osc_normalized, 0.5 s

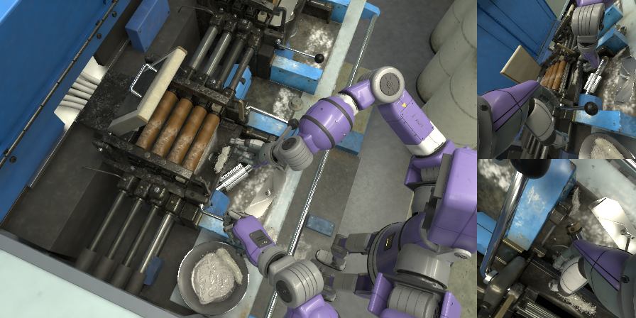R 583 -46 102, 99 1 -12, -12 0 -99, 13, tips 16 34 124, 24 63 126, 6 61 125, -10 42 56. L 460 219 219, 47 16 -87, -67 71 -23, 55, tips 15 -11 124, 24 -82 126, 6 -82 125, -10 -40 66. Base. Camera 385 347 1067, 16 -34 -93, -92 -40 -1

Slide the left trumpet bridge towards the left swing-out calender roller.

[-0.005, 0.000, 0.001, 0.000, 0.000, 0.000, 0.99, 0.000, 0.000, 0.000, 0.000, 0.000, 0.000, 0.000, 0.000, 0.000, 0.000, 0.000, 0.000, 0.067, -0.194, 0.183, -0.256, 0.009, 0.039, -0.16, 0.000, 0.000, 0.000, 0.000, 0.000, 0.000, 0.000, 0.000, 0.000, 0.000, 0.000, 0.000, 0.000, 0.000, 0.000]
